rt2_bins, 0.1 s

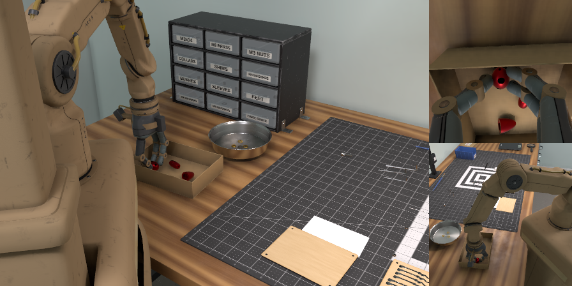R 379 -131 21, -1 -5 -100, 79 -62 2, 13, tips 0 -14 122, 10 13 123, -10 13 123. Camera -516 -147 536, 87 -12 -47, -14 -99 -1

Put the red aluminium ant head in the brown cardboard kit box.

0 128 128 128 128 128 128 255 128 128 128 128 128 128 128 128 128
